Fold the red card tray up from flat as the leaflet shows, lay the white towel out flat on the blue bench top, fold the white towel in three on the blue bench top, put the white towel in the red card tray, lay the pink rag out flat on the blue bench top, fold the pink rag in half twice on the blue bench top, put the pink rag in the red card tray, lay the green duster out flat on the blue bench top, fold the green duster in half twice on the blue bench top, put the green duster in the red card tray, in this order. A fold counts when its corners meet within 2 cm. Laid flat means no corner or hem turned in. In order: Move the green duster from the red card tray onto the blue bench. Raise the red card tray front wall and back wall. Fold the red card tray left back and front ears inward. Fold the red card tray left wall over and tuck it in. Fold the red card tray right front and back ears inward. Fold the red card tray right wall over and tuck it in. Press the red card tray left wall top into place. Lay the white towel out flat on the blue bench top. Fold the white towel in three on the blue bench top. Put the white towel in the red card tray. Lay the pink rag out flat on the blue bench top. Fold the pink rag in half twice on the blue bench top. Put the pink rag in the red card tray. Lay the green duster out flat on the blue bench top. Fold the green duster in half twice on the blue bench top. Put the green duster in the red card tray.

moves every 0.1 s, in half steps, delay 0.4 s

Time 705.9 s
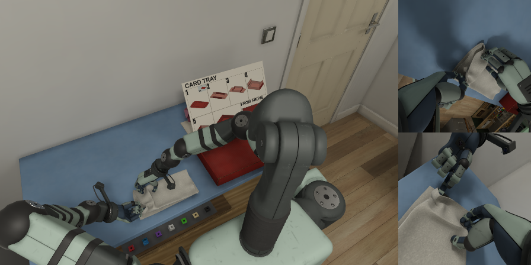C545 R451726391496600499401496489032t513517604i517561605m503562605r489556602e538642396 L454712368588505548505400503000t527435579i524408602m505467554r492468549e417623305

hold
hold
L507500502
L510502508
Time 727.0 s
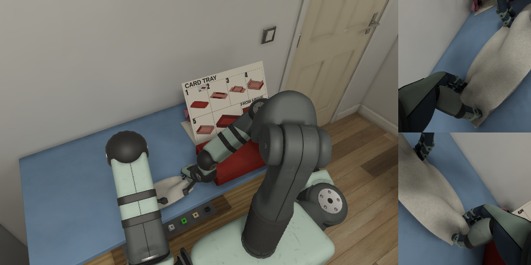C545 R490726401498600502443497582038t513521604i517569606m504574605r489576602e549632400 L447726378499600502538502408048t512489606i517430607m504426605r490423603e463610341

Rt500484499 Lt500499500i500504499m500507500r500511500
Rt501488498m499502500 Li500502500m500504500r500509500
Rt500502500i500497500m500498500r500497500 Lt500502500i501500500m500501500r500504500
Rt501512501i500496500r500495500 Lt500508501i500494501m500495501r499494500
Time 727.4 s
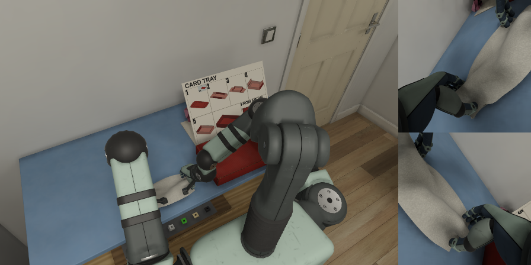C545 R490726402498600502443497582059t512506605i517578605m504577605r489578602e549632400 L447726378499600502538503408031t513480604i517437605m504434605r490433603e463610342

Rt501522501i500491500m500495500 Lt500515501i500488501m500489501r500488500
Rt501529500i500488500m500492500r500497500 Lt500517501i500486500m500487500r500484500
Rt501527499i500488500m500491500r500497500 Lt500517500i500488499m500488499
Rt501519498m500492500r500494500 Lt500515499i500494499m500491499r500493499
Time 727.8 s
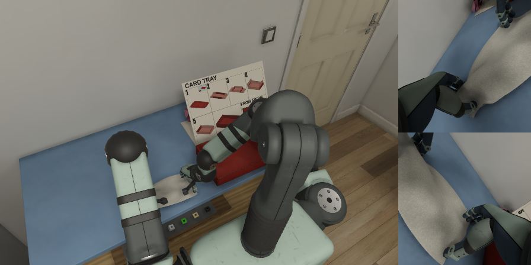C545 R490726402498600502443497582070t512495603i517577606m504578605r489577602e549632400 L447726378499600503538503408028t513479604i518439605m504438605r490442603e463610342

Rt501510498i500493499m500491500r500491500 Lt501513499i500499500m500496500
Rt500503499i500494499m500491500r500489500 Lm500501500
Rt500499500i500496499m500494500r500493500 Lt501499501i500504501m500505501r500503500
Rt500492501i500503500m500501500r500501500 L502504493t500493501m500501500r500505500
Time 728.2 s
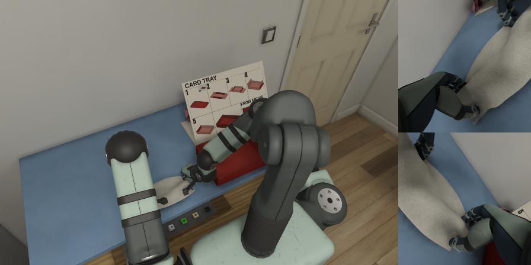C545 R490726401499600502443498582036t513519604i517565606m504570605r489572602e549632400 L447726378499600503538503408055t512492604i518425605m504425605r490426603e463610342

Rt500485502i500510501m500507501r500509500 Lt501483500i500508500m500503500
Rt499483502i500511501m500509501r500511500 Lt501475498i500511499m500505500
R503506497t499483501i500510500m500508501 Lt502474497i500512499m500507500r500502500
Rt500484500m499506500 Lt501481497i500510498m500509499r500505500
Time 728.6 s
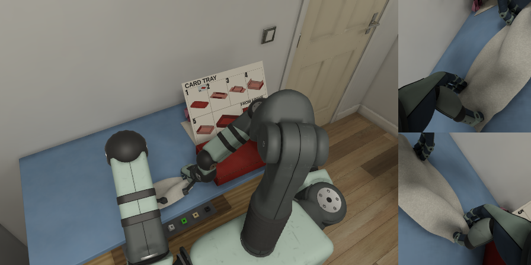C545 R490726402498600503443497582025t513524603i517560605m504563605r489562602e549632400 L447726378499600502538502408061t512499604i518426606m504425605r490426602e463610341

Rt500486500i500502500m499504500r500501500 Lt501492499i500508499m500509500r500508500
Rt500488499m499503500 Lt500500501i500505500r500510500
Ri500499500 L503502495t499503501i500502500r500509500
Rt500498500m500501500r500499500 Lt499503501m500504500r500507500
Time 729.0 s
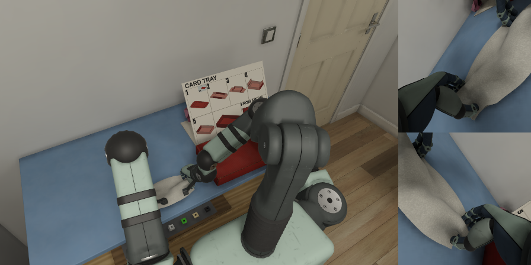C545 R490726402498600502443497582047t512512604i517572605m504571605r489572602e549632400 L447726378499600502538502408031t513477603i518437605m504429605r490430602e463610342

Rt501513501i500495500m500497500r500496500 Lt499504501r500505500
Rt501523499i500491499m501494499 Li500500501
Rt502528497i500488499m501492499 Lt500504501
Ri500490499m500493499r500497500
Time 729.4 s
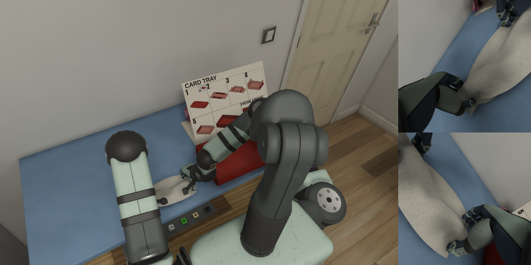C545 R490726402498600502443497582060t512501604i517573605m503574605r489573602e549632400 L447726378498600503538503408022t513474603i518442605m504436605r490441602e463610342

Rt501514497i500492499m500492500r500494500 Lt500505501i500499500m500501500r500499500
Rt500504500m500492501r500491500 Lt500509501i500494500m500497500r500494501
Rt499498501i500497500m500494501r500491500 Lt499513501i500490500m500494500r500489500
Rt499496502r500492500 Lt499514501i500489500m500493500r500489500
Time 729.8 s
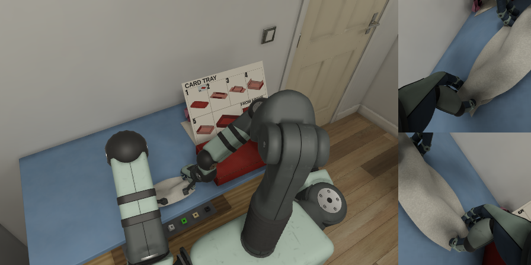C545 R490726401499600502443498582032t513521603i517563605m504568604r489569602e549632400 L447726378498600503538503408023t513475603i518442605m504438605r490444602e463610342

Rt499495501m500496500r500494500 Lt500514501i500491500m500494501r500491500
Rt500495501 Lt500513501m499496501r500495500
Rr500497500 Lt500511500i500498500m499497500
Rt500495501 Lt500510500
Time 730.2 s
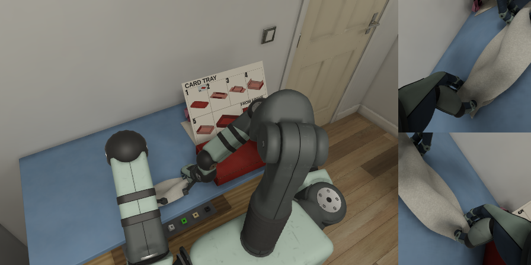C545 R490726402498600503443497582020t513528602i517558604m504562605r489560602e549632400 L447726378499600503538503408033t513481604i518436605m504434605r490437602e463610342

Ri500501501m500500501r500501500 Lt501500500i500504500m500503500r500502500
Rt499492502i500504501m500503501r500506500 L501506498t501489500i500505500m500503500r500505500
Rt499489502i500507501m500506501r500510500 Lt501479498i500509500m501505500
Rt500488501i500508500m500506500r500510500 Lt502473495i500511499m500506499
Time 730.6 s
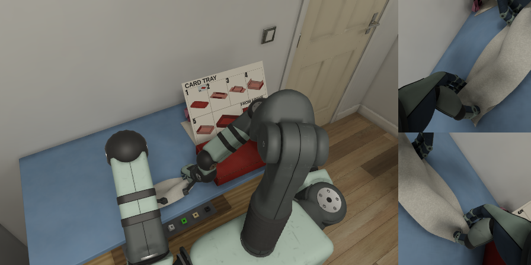C545 R490726402498600503443497582021t513525603i517558604m504560605r489555602e549632400 L447726378499600502538503408049t512491604i518430605m503430605r490430602e463610341

Rt500488501i501507500m500506500r500508500 Lt502477495i500510498m500507499r500503500
Rt500488501m499505500 Lt501490498i500507499m500507499r500506500
Rt500489500i500501500 Lt500500501i500503500m500505500r500507500
Rt500489500m499503500 Lt499505502r500507500
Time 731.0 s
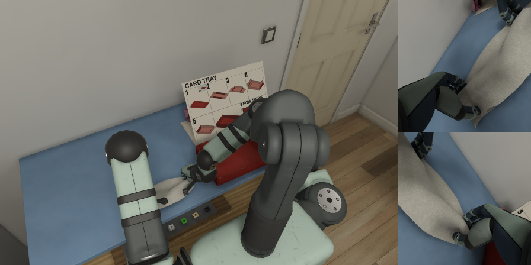C545 R490726401498600503443497582028t513521604i517562605m504563605r489561603e549632400 L447726378499600502538502408035t512482604i518436605m503433605r490435602e463610342

Rt500490500 Lt499505502i500500501
Rt500498501i500498500m500499500r500498500 Lt499505502m500502501r500503500
Rt500501501i500499500m500500501r500496500 Lt499506502i500498501m500500501r500499500
Rt501511500i500495500m501498500r500495500 Lt499510502i500495500m500498501r500495500
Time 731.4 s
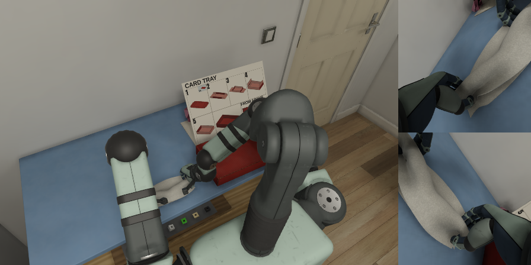C545 R490726402498600502443497582041t513514604i518567605m503568605r489567602e549632400 L447726378498600503538503408015t514469602i518443604m503439604r490441602e463610342

Rt501519497i500491499m501495499 Lt499513501i500493500m500496500r500492500
Rt502525495i500487498m500493499 Lt500513501
Rt502522495i500488498m500492499r500497500 Lt500513501i500496500m500497500
Rt501509498i500493499r500495500 Lt500511501
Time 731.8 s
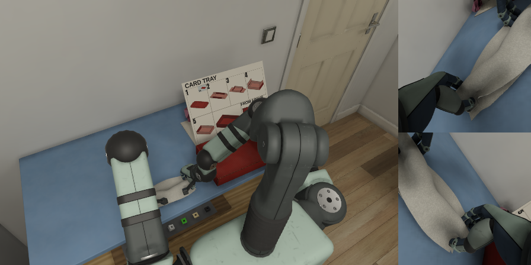C545 R490726402498600502443497582043t512511604i517566605m503568605r489565603e549632400 L447726378498600503538503408018t513472603i518443605m503440605r490443602e463610342

Rt500500501m500495501r500493500 Lt500511501
R505504495t499494502i500498500r500494500 Lt500510501m500499501
Rt499493502i500499500r500495500 Lt500509501
Rt499494502r500496500
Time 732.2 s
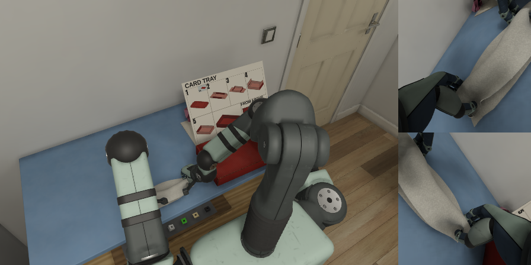C545 R490726402498600502443497582012t514534601i517556604m504561604r489561603e549632400 L447726378499600503538503408032t513481604i518436605m503436605r490436602e463610342

R503506497 Lt500502501i500501500m500501500r500502500
Rt500495502i500502501m500500501r500501500 Lt501500500i500500501r500503500
Rt500492502i500505501m500502501r500506500 Lt501490499i500505500m500503499r500505500
Rt500489502i500506501m500503501r500509500 Lt501481496i500510498m500506498
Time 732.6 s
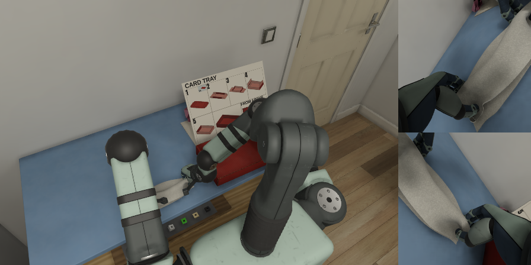C545 R490726402498600503443497582014t513530602i518554604m504558605r489554603e549632400 L447726378499600502538503408038t512487604i518436605m503436605r490436602e463610342

Rt500489501i500506500m500503500 Lt502476494i500513497m500508498r500503500
Rt500489501i500505500m500503500 Lt502480494i500511497m500507498r500504500
Rt500489501i500504500 Lt501492498i500505499m500505500r500505500
Rt500490501i500501500m499503500 Lt499501502i500501501r500505500
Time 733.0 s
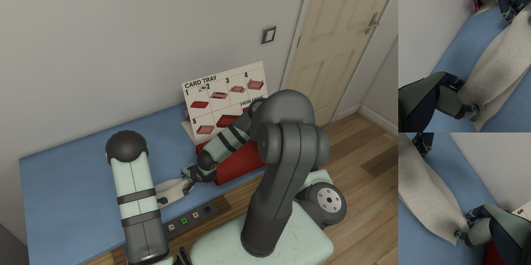C545 R490726402498600503443497582018t513527603i518556605m504558605r489556603e549632400 L447726378499600502538502408034t513484604i518438605m503437605r490440602e463610342

Rt500490502m499503501 Lt499505503i500499501m500502501
Rt500491501 Lt499505502m500502501r500504500
Rt500496501r500499500 Lt499505502m500502501
Rt500505500i500497500m500499500r500496500 Lt499505502i500499501r500503500
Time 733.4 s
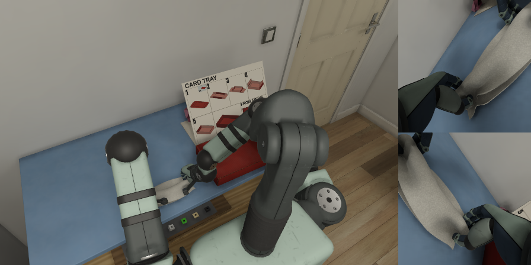C545 R490726402498600503443497582028t513521604i518562605m504560605r489561603e549632400 L447726378499600503538503408008t514466600i518448603m503444603r490445602e463610342

Rt501512498i500494499m501497499 Lt499505502
Rt501516497i500492499m501495499 Lr500502500
Rt501513497r500497500 Lm500501500
Rt500504499i500497500m500497500r500497500 Lr500502500
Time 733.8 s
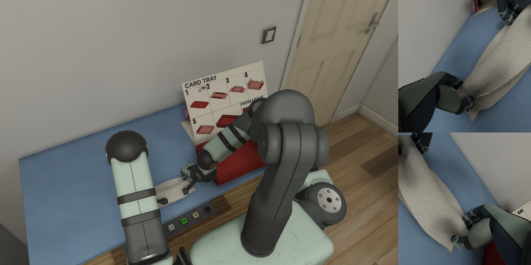C545 R490726402498600502443497582032t513518604i518562605m503562605r489561603e549632400 L447726378498600503538503408011t514470602i518447604m503445604r490449603e463610342

Rr500496500
Rt500497501i500500501
Rt500496502 Lt499504501
Ri500501500
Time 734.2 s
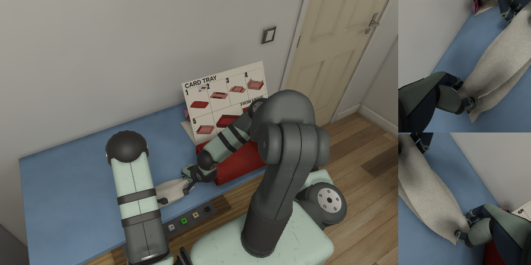C545 R490726402498600502443497582013t513531602i518555604m504558604r489557603e549632400 L447726378498600503538503408012t513471603i518447605m503446605r490450603e463610342

R503506495t500496502 Lt499505501i500499500r500498500
Rt499494501i500502500m500500501r500503500 Lt499506501i500497500m500498500r500494500
Rt499492502i500503501r500505500 Lt499508501i500496500m500496500r500492500
Rt499491502m500500501 Li500496500r500492500
Rt500491502 L501504496t500508501i500496501m500496501
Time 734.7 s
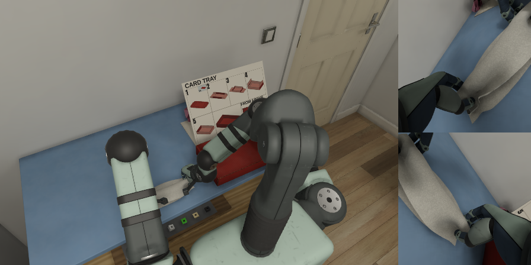C545 R490726402498600503443497582014t513529603i518555605m504557604r489553603e549632400 L447726378498600503538503408012t513471603i518447605m503446605r490451603e463610342

Rt500495501i500499500r500498500 Lt500504502i500499501m500499501r500500499
R501506496t500498501r500497500 Lt500501501r500503500
Rt501507498i500494498m500498499r500494500 Lt501491498i500505498m500502499r500504500
Rt502515495i500490497m500495498 Lt502483494i500510497m500506498r500504500
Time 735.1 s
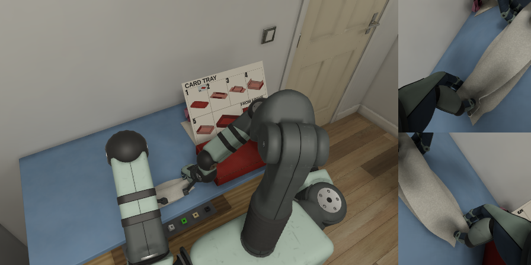C545 R490726402498600503443497582018t513526604i518557605m504558605r489558603e549632400 L447726378499600503538503408019t513475603i518443605m503443605r490443603e463610342

Rt502519493i500488496m500494498 Lt502480493i500512497m500507498r500503500
hold
R503502497r500499500 Lt501488495i499507498r500502500
Rt501511496i499492498m500497500r500499500 L501502496t501487495i499508497m500504499r500502500
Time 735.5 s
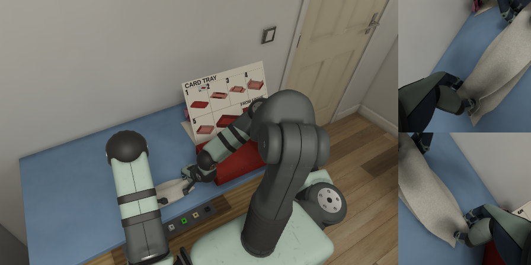C545 R490726401498600502443497582011t513531602i518553604m504556604r489553603e549632400 L447726378499600502538503408011t513469602i518447604m503444604r490446602e463610342

Ri499491498r500498500 Lm500504499r500502500
R502502500t501512495i499490497 Li500509497m500504499r500502500
Rm500496499r500498500 L501500498t501487494
Rt501513495i500489497 Lm500504499r500502500
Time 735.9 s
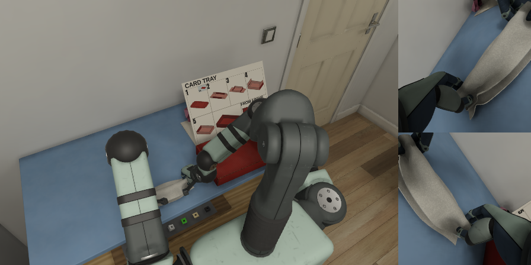C545 R490726401498600502443497582004t514536601i518552604m504552603r489551603e549632400 L447726378499600503538503408004t514465602i517449604m503448604r490449602e463610342

Rm500496499 Li499510497
Rr500499500
Rt501515494i499488496m500495499r500498500 Lt501486494m501504499
hold
Lr500501500
Rt501515493m500495498r500499499 Li500511497m500505499
hold
Ri499487496r500499500 Li500511496
Lt501484493i500511496r500502500
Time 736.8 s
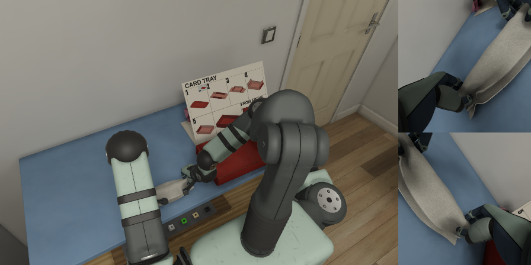C545 R490726402498600503443497582003t514536602i518551605m503551604r489547602e549632400 L447726378499600502538503408003t514464602i517449605m504449604r490451603e463610342

R503496497 L500494498m500505498
R503486497t502516493i500487495m500494498 L500484498
R501476498r500499500 L500478500i499511496
R502472500 L501474498
R501472498t502517492i499487495 L501472498
R501474498 L502470500
R501474498 L502472500
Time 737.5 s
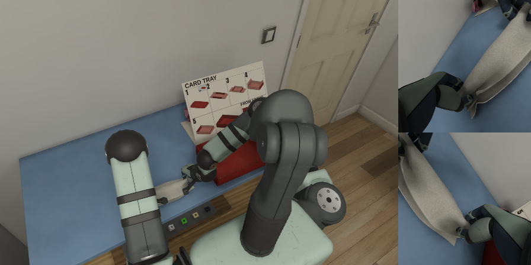C545 R490724402499600502443498582003t513535603i518551605m503550604r489546602e549630399 L447724378499600502538503408002t514465602i518449605m503450604r490453603e464607340

R501474498i499486495 L502474500
R501482498 L502482500
R501492498
R501498498 L501498498
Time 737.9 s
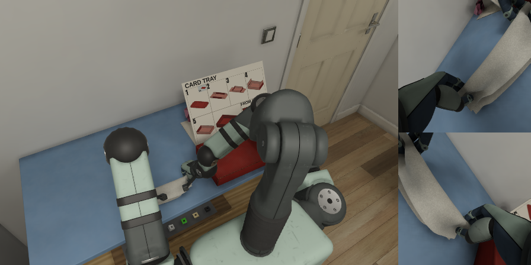C545 R490719402499600502443497582002t514535603i518551605m503550604r489545602e551625399 L447718378499600502538503408002t514465602i517449605m503450604r490453603e465602337

Rm501494498r500499500
hold
hold
Rt501518492
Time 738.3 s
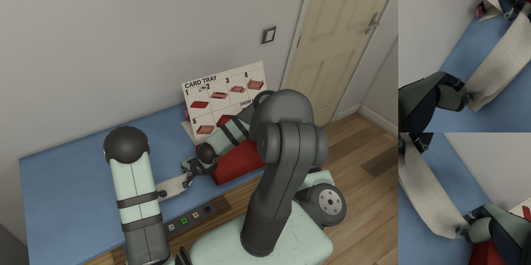C545 R491716401499600502443497582002t514535603i518551606m503550604r489545602e552624398 L447715378499600502538503408002t514465602i517449605m503450604r490453603e466601335

R499500496
hold
hold
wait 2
R500478508508500506500e509498502 L500482508509500504500
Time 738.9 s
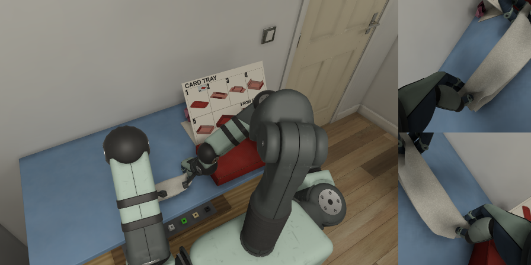C545 R490716401499600502443497582002t514535603i518551606m504550605r489544602e551624398 L447715378499600502538503408002t514465602i517449605m503450604r490453603e466601335

R498458517517500512500 L498462517518500508500
R501452520520500514500 L501454522521500509500
R505454521520500514500 L503456522523500509500
R511460526522500515500 L508460523525500510500
R513466526522500515500i499485494 L512464522525500510500e510496500
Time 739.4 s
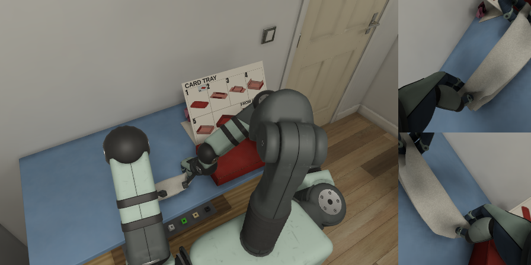C545 R490713403496600506444492582002t514535603i518551606m504550605r489544602e553622398 L447713380497600507538508408002t514465602i517449605m503450604r490453603e467599334

R515466525522500515500 L516468521523500511500e502500500
R514466523520500516500 L517470520523500511500e503502503
R509478512513500509500 L513480511516500506500
hold
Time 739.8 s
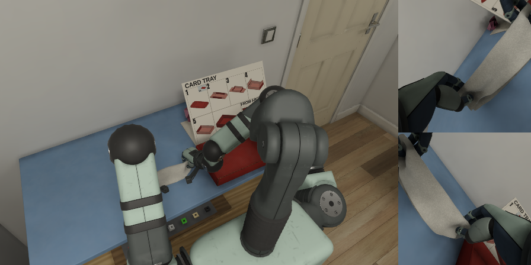C545 R491703409485596522445473579002t514536603i518551606m504550605r489544602e556618397 L448703386490596525537527411002t514464602i517449605m503450604r490453603e471597332

hold
hold
L500498498
hold
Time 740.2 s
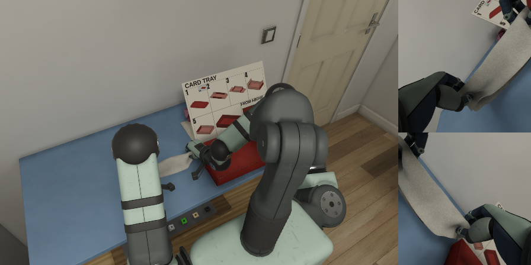C545 R493698414477591533448460575002t514536603i518551606m504550605r489544602e559617397 L450698390484591537535540415002t514464602i517449605m503450604r490453603e472597333

hold
hold
hold
B500495500
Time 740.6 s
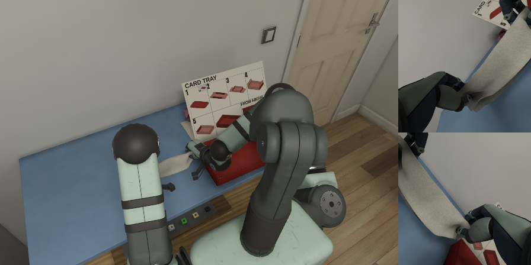C545 R493698414477592533448460575002t514536603i518551606m504550605r489544602e559617397 L450698390484592537535540415002t514464602i517449605m503450604r490453603e472597333

B500484500
R504498499500500502500 B500471501
B500459501
B500450500
B500445500
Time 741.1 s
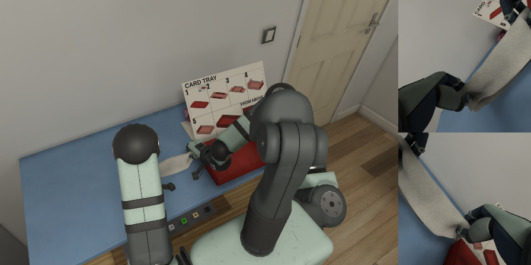C545 R494698414478592533448460575002t514536603i518551606m504550605r489544602e561617399 L451698391485591537535540416002t514464602i517449605m503450604r490453603e475597334

B501444501
B501447501
B500451501
B500459501
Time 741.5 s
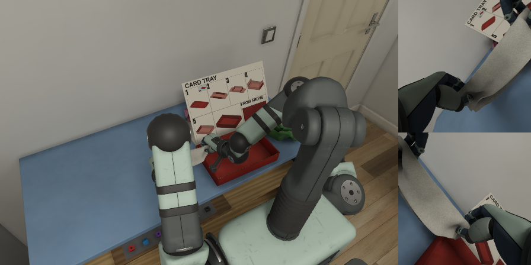C545 R514698425476591533448459575002t514536603i518551606m504550605r489544602e580617409 L471698401484591537535540415002t514464602i517449605m503450604r490453603e493597344

B500470500
B500483500
hold
hold
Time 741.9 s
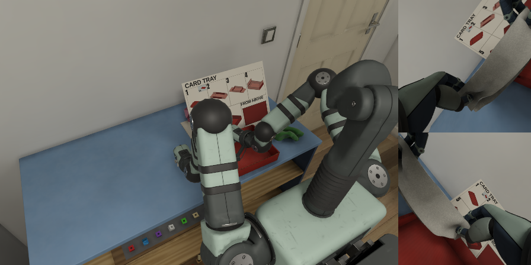C545 R532698436476591533448459575002t514536603i518551606m504550605r489544602e598617419 L490698412484592537535540415002t514464602i517449605m503450604r490453603e511597354

hold
hold
hold
hold
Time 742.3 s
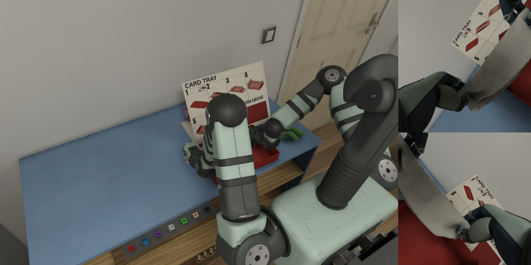C545 R535698437476591533448459575002t514536603i518551606m504550605r489544602e601617421 L493698413484592537535540416002t514464602i517449605m503450604r490453603e515597356

hold
hold
hold
hold
